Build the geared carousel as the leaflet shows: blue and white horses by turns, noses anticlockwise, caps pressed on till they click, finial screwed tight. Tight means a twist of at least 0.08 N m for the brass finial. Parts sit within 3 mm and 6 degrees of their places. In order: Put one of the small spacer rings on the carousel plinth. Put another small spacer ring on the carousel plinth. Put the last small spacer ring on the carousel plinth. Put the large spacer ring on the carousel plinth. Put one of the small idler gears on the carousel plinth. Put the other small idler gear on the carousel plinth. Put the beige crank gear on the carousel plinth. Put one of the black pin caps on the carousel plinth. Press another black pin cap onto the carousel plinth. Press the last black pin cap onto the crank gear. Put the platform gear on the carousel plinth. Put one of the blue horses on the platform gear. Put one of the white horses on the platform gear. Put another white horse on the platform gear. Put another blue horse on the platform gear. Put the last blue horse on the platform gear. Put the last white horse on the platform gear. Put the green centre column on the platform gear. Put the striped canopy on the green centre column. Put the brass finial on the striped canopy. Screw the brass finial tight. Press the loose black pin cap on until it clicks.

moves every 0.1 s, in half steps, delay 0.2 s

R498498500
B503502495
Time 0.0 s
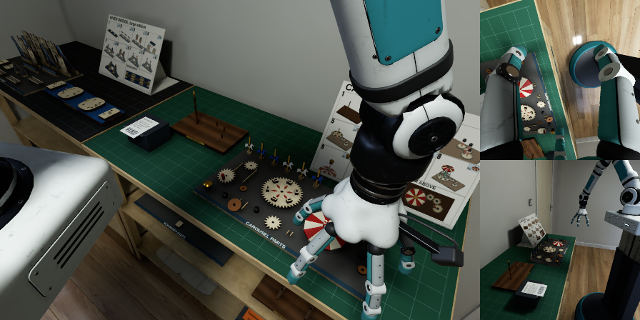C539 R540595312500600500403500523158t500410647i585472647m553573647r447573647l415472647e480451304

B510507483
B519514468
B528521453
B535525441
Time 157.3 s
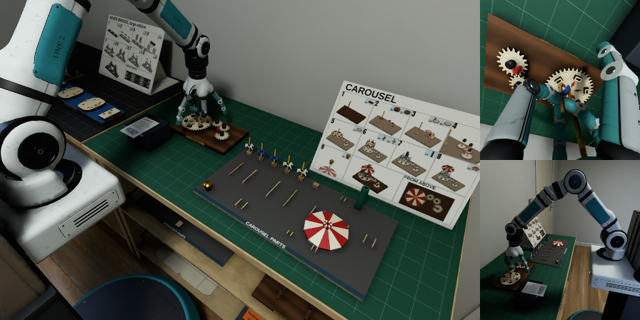C539 R463634483496600506456493590002t500491632i589471645m506507634r494507633l411471645e427508409

hold
hold
hold
R502506498
R502516498498498500500
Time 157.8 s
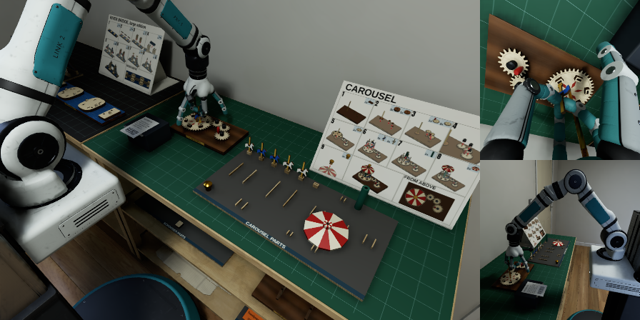C539 R464634482496600506456493590002t500491632i589471645m506507634r494507633l411471645e428508408

R502520498
R500516498500498500500
R499508496t500507496r506493494
hold
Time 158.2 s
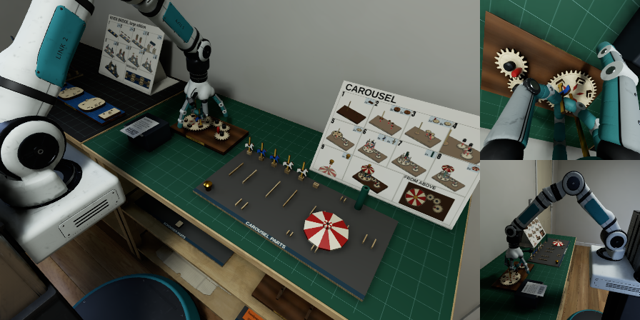C539 R464638483496600505455494589002t500491632i589471645m506507634r494507633l411471645e428510410

hold
R500498498r506493493
hold
Rt500509493i501500500m493492491r507492491l499499499
R501498496500504500500t500514488i502499499m490487486r510487486l498499499
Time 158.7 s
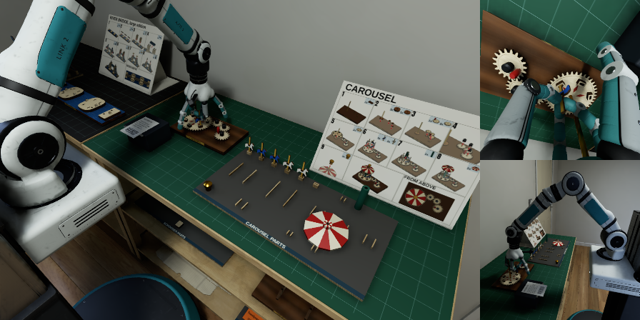C539 R464639482496600505455494589002t500491632i589471645m506507634r494507634l411471645e429511410

R499498496500506500500t500513489m491488488r509488488
R499498496500506500500t500504496i499500500m497496496r503496496l500501500
Rt500499500m501500500r499500500
R500498498500500500500m501501500r499501500l502501501
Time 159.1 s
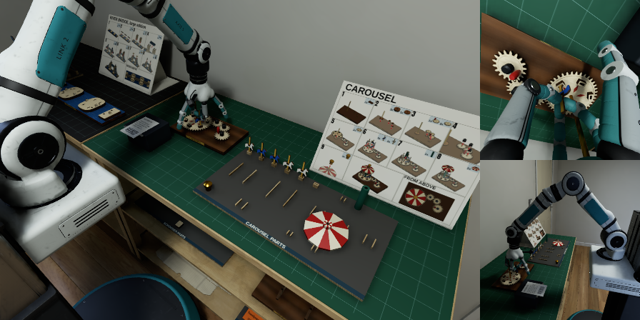C539 R464639482496600505457494590002t500491632i591470644m506507634r494507633l409471644e429510410

Rt500499500
Rt500499500m500501500r500501500
Rt500496500m501503500r499503500
Rt500494500i508498496m502504499r498504499l492497496
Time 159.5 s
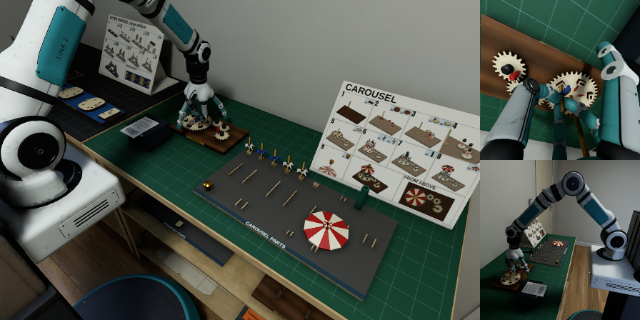C539 R464639482496600505458494591005t500490633i589471645m507508634r493508634l411472645e428510410

R500494498t500495500i513496493l485495491
R501474496t500498500i517495490m501502499l485494491
R501448496i515495490l487495491
R501418494500504500500t500501500i511496492l489496491
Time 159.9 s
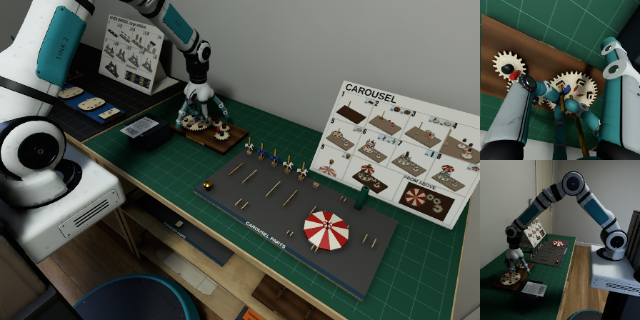C539 R464638482496600505458494591014t500484633i598468640m509512633r491511633l402469640e428510410

R505398489500508500500t500499500i507498494m501502500r499502500
R515398469502514500500t500497500m502503500r499503500
R529414445502518500500i503499497r499502500
R544444422502522500500l498500499
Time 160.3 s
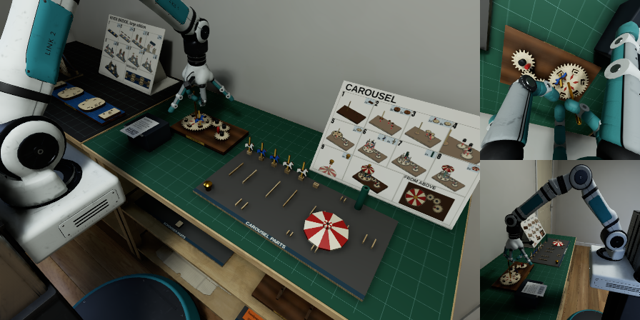C539 R465620481497600506462494592015t500484633i610464631m509513633r490513633l389464631e425504403

R556472404502526500500l499500499
R569490403500530502500
R578496409500532500500
R588500417502532500500
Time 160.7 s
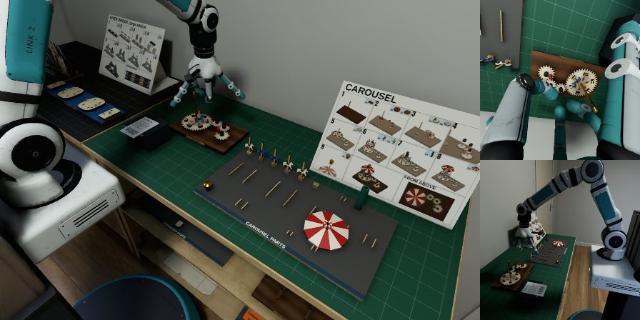C539 R475610463497600508479492597020t500482633i611464631m511515633r490514633l388464630e423496390

R595500423502534500500l498499498
R601500430502534498500
R604500437500534498500
R606498439500536498500l496499496
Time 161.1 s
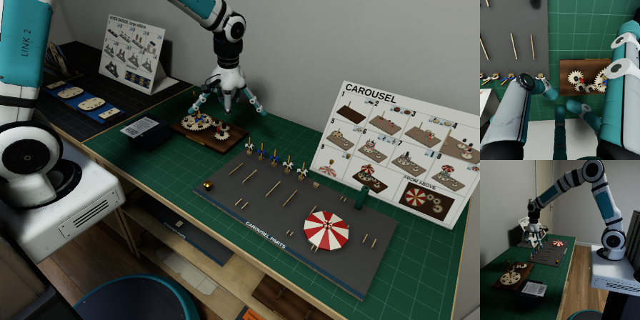C539 R494610446499599510504490599020t500482633i611464631m511515633r490514633l391465633e428495383

R606498439502536498500
R604498437503534497500
R604500439501532496500l498499498
R604504439500532498500
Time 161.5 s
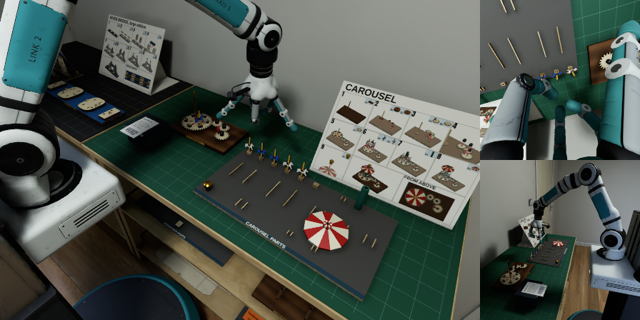C539 R517610433502599512530488595020t500482633i611464631m511515633r490514633l390465632e437498381

R601514440500530498500
R594536445501526496500l496499496
R580560454501524496500
R554582469500520498500
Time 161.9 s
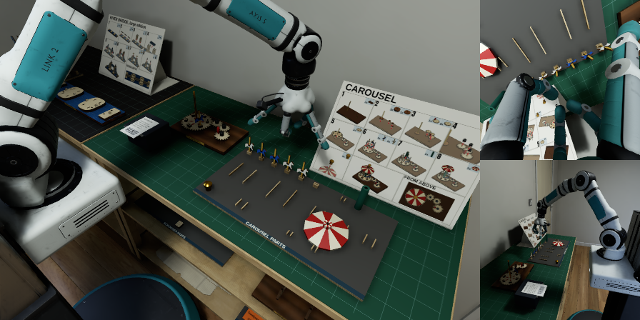C539 R540612420505599511550487586020t500482633i611464631m511515633r490514633l390464632e449505378

R531590482500516498500
R510576492500510498500l498499497
R501550496
R498524500
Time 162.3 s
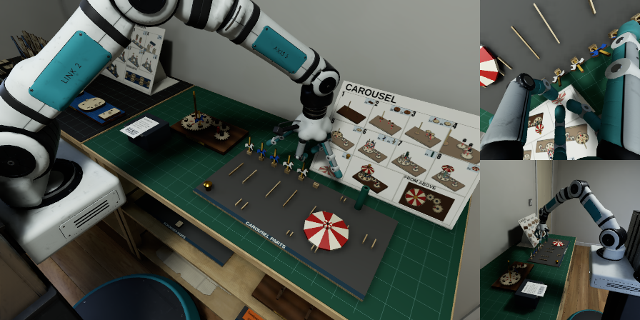C539 R551630414507599511562487578020t500482633i611464631m511515633r490514633l390465632e461516378

Rl498499498
Rl498499498
hold
hold
Rl496499496
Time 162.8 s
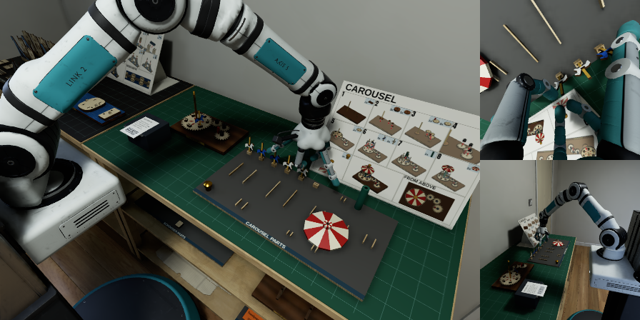C539 R551635414508599511562487577020t500482633i611464631m511515633r490514633l392465633e464519379

R496498501
hold
hold
Rl494498494
hold
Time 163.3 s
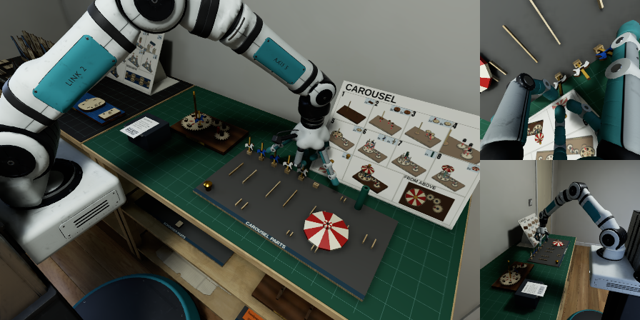C539 R551635414508599511562487577020t500482633i611464631m511515633r490514633l391465633e464518379

Rl496499496
R498504500l496499496
R498518500500500498500
R500530502l496499496
R498532502
R498528500
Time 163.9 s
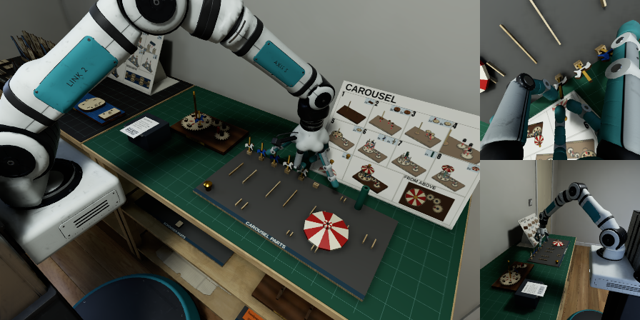C539 R551638415509599511562486577020t500482633i611464631m511515633r490514633l390465632e464519379

R498520498
R498512498
hold
hold
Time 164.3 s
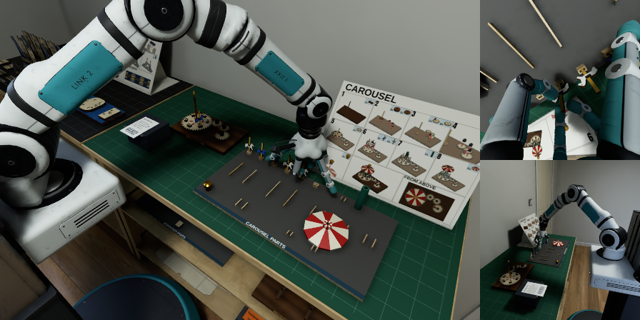C539 R551643415509599511562486577020t500482633i611464631m511515633r490514633l390465632e466522380

Rt500502500m499498500r501498500l497499497
Rt500505500m497496500r503496500
Rm497496500r503496500
Rt500505500m496495499r503496499
Rt500505500m496495499r503495499
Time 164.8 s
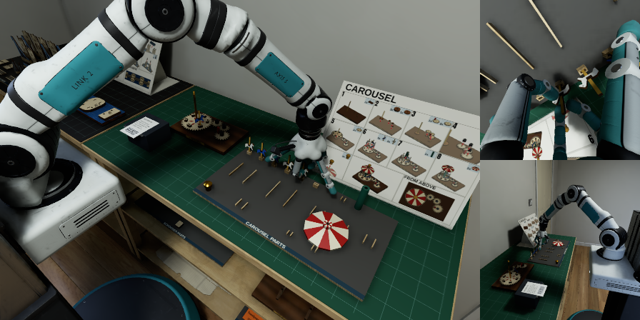C539 R551644415509599511562486577017t500484633i611464631m510514633r491513633l390465632e467522380

Rt500505500r503496500
Rt500505500m497496500r503496500
Rt500501500m496496501r504496501
Rt500502498i501500499m498498498r502499498
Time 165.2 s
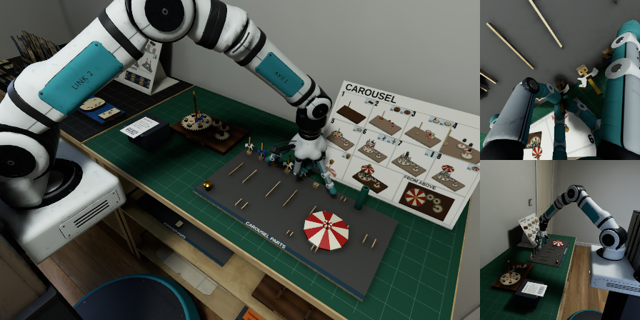C539 R551644415509599511562486577005t500490633i611464630m507509633r493508633l390465632e467522380

R498500500500498500500t500505495i499500501m496496495r504496495l500499499
Rt500508493i495501504m495494492r505495492l503501502
R498498500i493502506l505501504
Rt500508494i493502506m494494493r506494493l505502504
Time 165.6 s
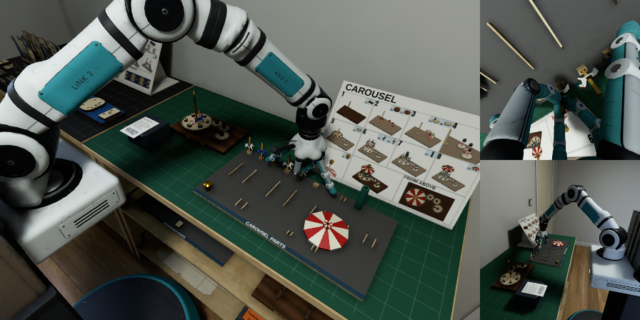C539 R551644415509599511561486578003t500491633i611464631m507507634r494507634l391465633e467522380

Ri494502505r506494494l503501502
R498496500i495502504l502501501
R498490500
R498484500
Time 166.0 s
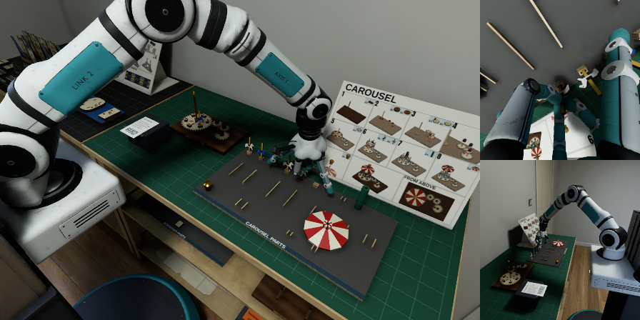C539 R551644415509599511561486578003t500491632i604466637m506507633r493507633l400467640e467523380

R498478500
R498476500
R498472500
R498470498
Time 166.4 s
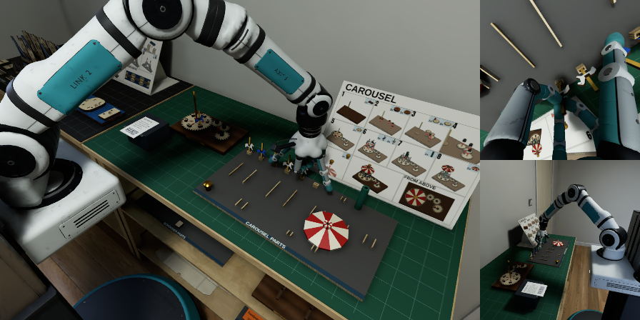C539 R551641415509599511561486578003t500491632i601467640m506507633r493507633l404469643e466521380

R498480498
hold
hold
R498474500500510500500
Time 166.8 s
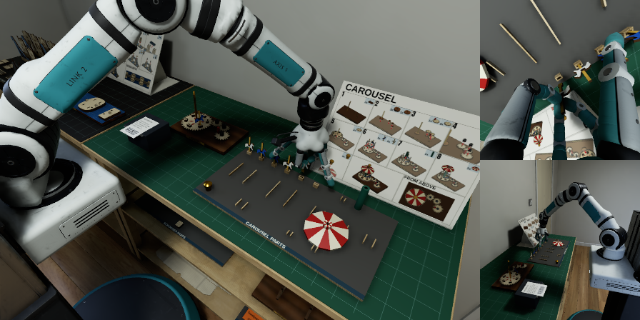C539 R551636415509599511561486578003t500491632i601467640m506507633r493507633l404469643e464519379

R495448503500520500500
R480422516500536500500
R464412531500552502500
R446422550497564503500
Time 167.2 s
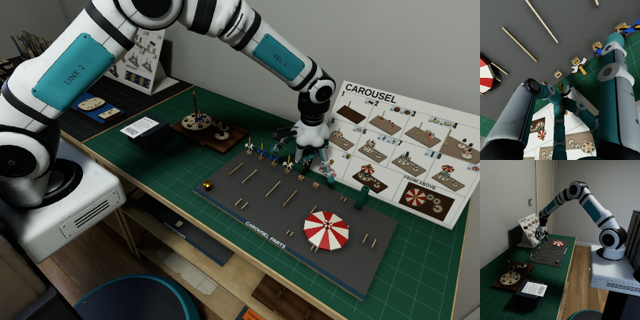C539 R551631415510599510567486573003t500491632i600467640m506507633r493507633l404469643e462516379

R431448563497570503500
R425474569499574504500
R424488567501576504500
R426496566501576504500
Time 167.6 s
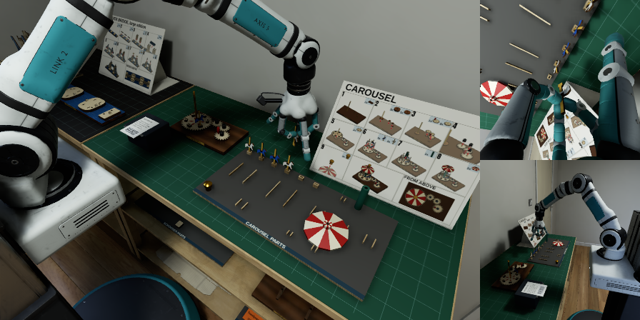C539 R540616425511599504592488537003t500491632i600467640m506507633r493507633l404469643e451507382

R428498564499574504500
R428498564501574504500
R428498566502574502500
R423498569502574502500
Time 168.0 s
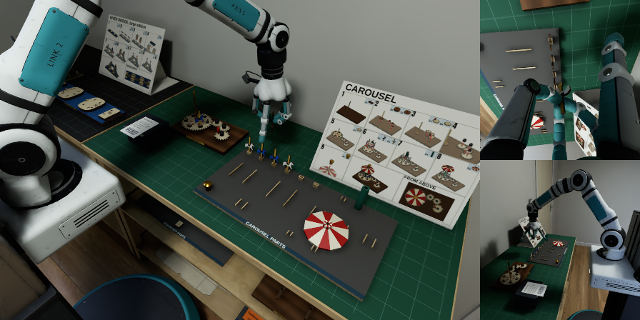C539 R524615439510600498598490482003t500491632i600467640m506507633r493507633l404469643e444505388

R420498573503574503500
R416498576503572503500
R413498579503564503500
R411498579502548502500
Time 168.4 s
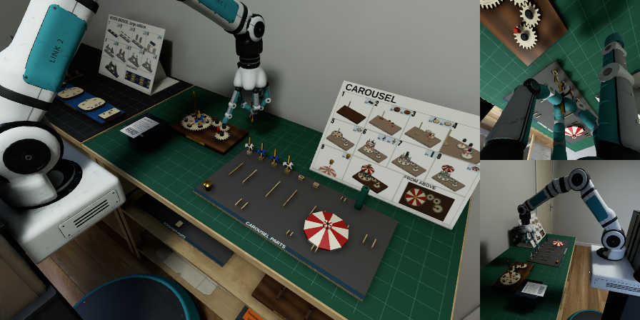C539 R508615455506600495574492433003t500491632i600467640m506507633r493507633l404469643e439505395

R411498579502530500500
R410498581502514500500
R411498579
R413498579
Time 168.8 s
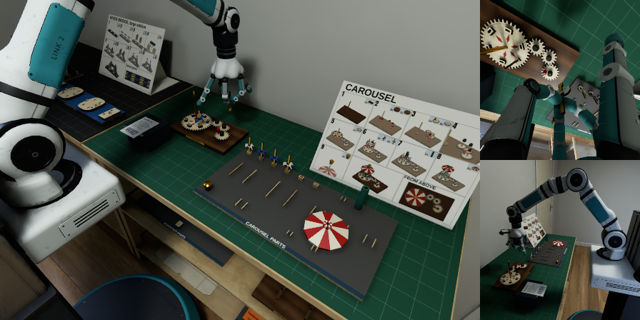C539 R489615472503600494545493411003t500491632i600467640m506507633r493507633l404469643e432506402

R413498579i499500501m493494493r507495495l496498497
R413498579
R413500577
R417508570m494493493
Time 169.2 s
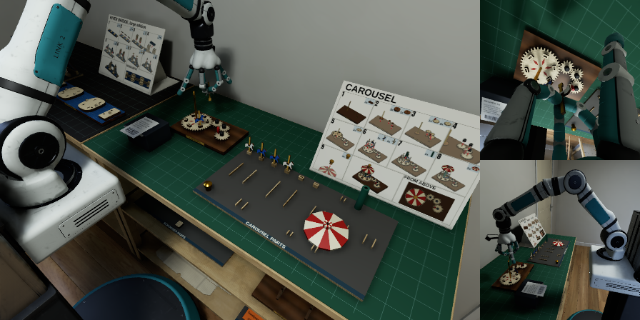C539 R469615490503600494543493410003t500491632i600467640m506507633r493507633l404469643e426509411

R428520556t500507495m495494494r506496495
R456538525t500506496m496495495r506497496
R485552495
R510560472t500506495
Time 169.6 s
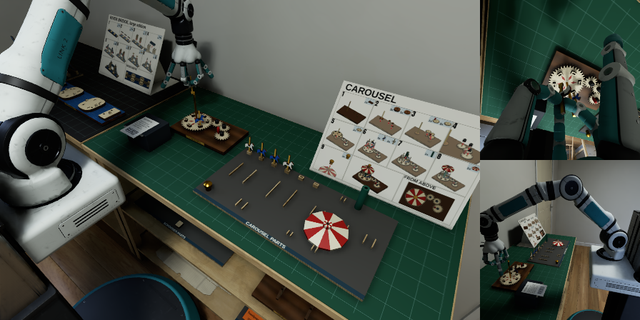C539 R452617506503600494543493410003t500491632i599468640m506508633r493507633l405469643e420516420

R521562462t500505496r505497496
R517548469
R508530481
R502514492
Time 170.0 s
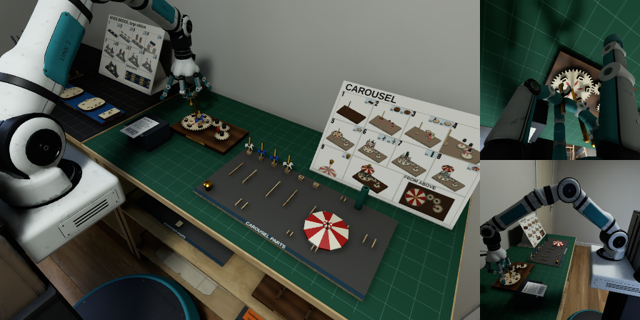C539 R452630502503600494543494410003t500492632i599468640m507508633r494507633l405469643e421518421

hold
hold
hold
hold
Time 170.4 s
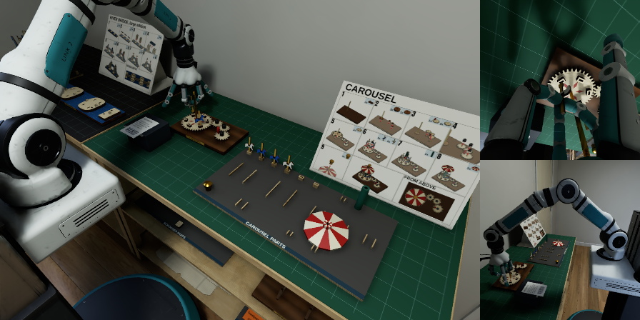C539 R453634500503600495544494410003t500492632i599468640m507508633r494507633l405469643e422518421

hold
R503498497
R503498495
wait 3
R500506498502502500500
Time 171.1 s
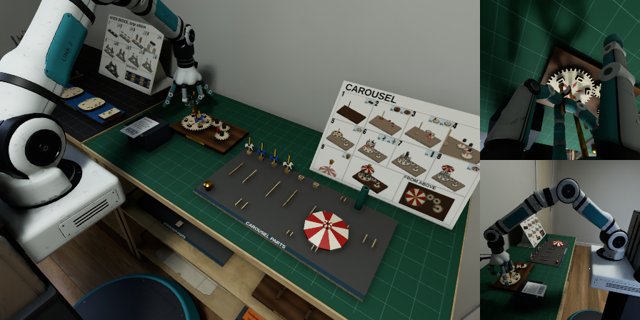C539 R453634500503600495544494410003t500492632i599468640m507508633r494507633l405469643e422518421

R502516498503504503500
R502520498
R500516498
R498510498
hold
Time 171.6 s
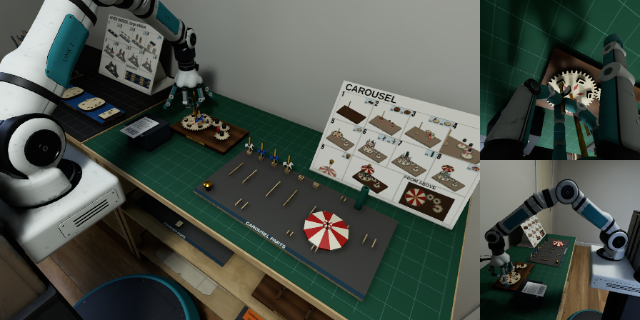C539 R453637500502600496542496409003t500492632i599468640m507508633r494507633l404469643e423519422

hold
hold
hold
hold
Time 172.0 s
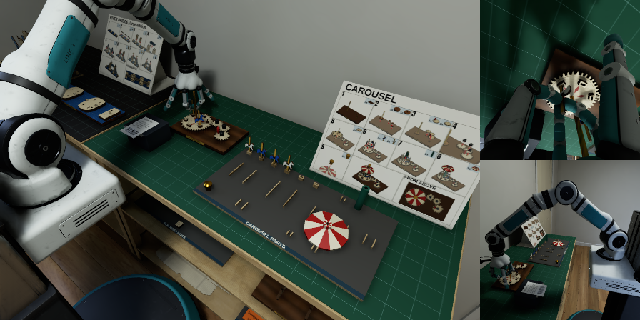C539 R453639500502600496542496409003t500492632i599468640m507508633r494507633l404469643e423520422

Rt500503498m498497498r503499498l498499499
R500498498500502500500t500500499m500499500r500499500l499500500
Rt500499500m500501500r500501500
R501498496500500500500t500499500m501501500r499501500
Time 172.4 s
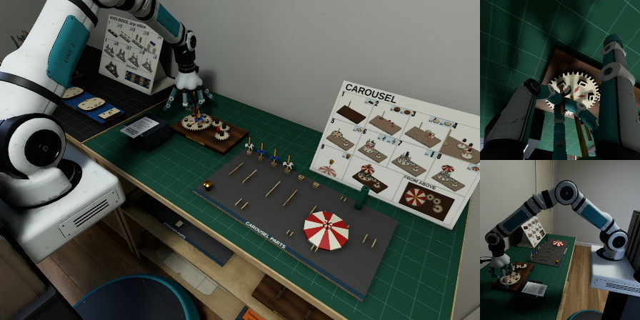C539 R453639500502600496542496409003t500492632i599468640m507508633r494507633l404469643e423520422

Rt500499500
Rt500498500i501500499m501501500r499502500l498499499
Rt500494499i503499498m502504499r497504499l495498497
R500494498t500495500i508498494m501503499r498504499l490497493
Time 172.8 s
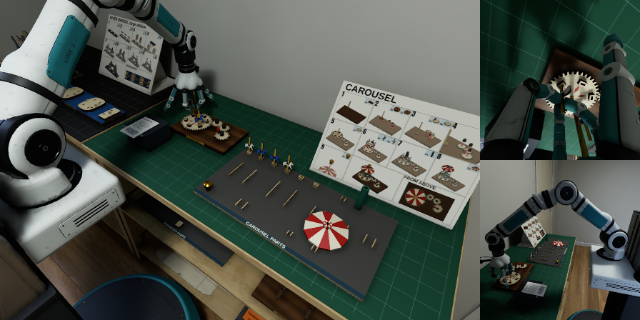C539 R453639500502600496541496409006t500490633i599468640m508509634r493508634l405469644e423520422

R500476498t500497500i509497493l487496490
R500452498500498500500i505498495r500501500
R501424496500492500500i504499497l494498495
R503402495500484500500t500498500i504499497m501502500r499501500l496499497
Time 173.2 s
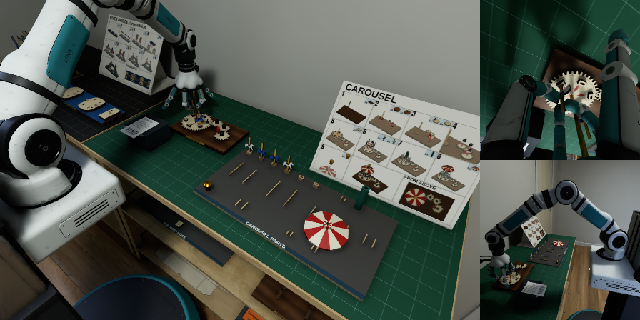C539 R453637500502600496541496409014t500485632i605466636m509512633r491512633l398467639e423519422

R511392488500472500500t500497500m502503500r499502500l496499497
R522394476498460500500
R542410458497450497500i504499496l496499496
R560430442498444498500l496499496
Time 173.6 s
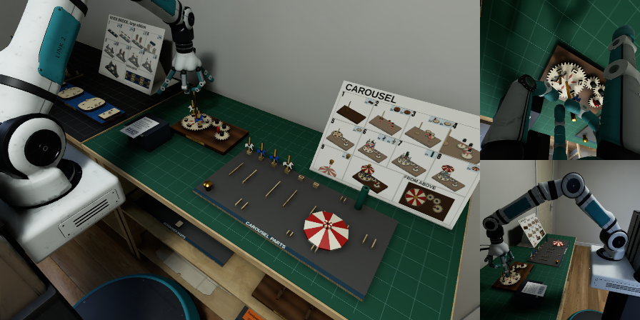C539 R454618499502600496552496415016t500483632i609465633m509513633r490513633l393465635e421511415

R573458428498438498500i503499497l496499496
R581478422497434497500
R583492422497432497500
R581498422498432498500
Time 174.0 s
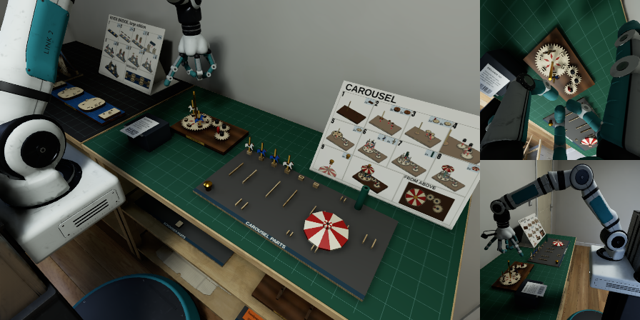C539 R466603488506600497582494443019t500482632i612464630m511515633r490514633l389464630e422503404

R581500422499430496500
R581498420501430496500
R581500420501430496500
R581506420501432496500
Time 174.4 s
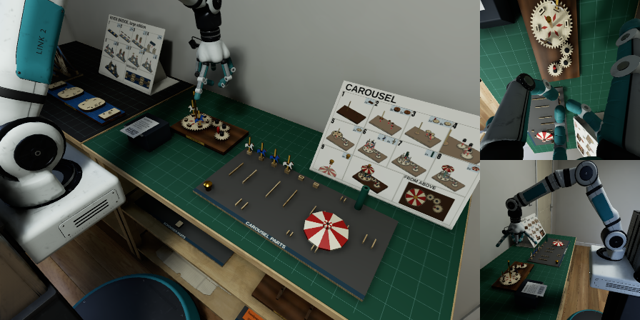C539 R484602472509600499599491491020t500482632i613464629m511515633r490514633l387464629e425499395

R578524423501434496500
R573544430501438496500
R555572447501442496500
R537592463501448496500
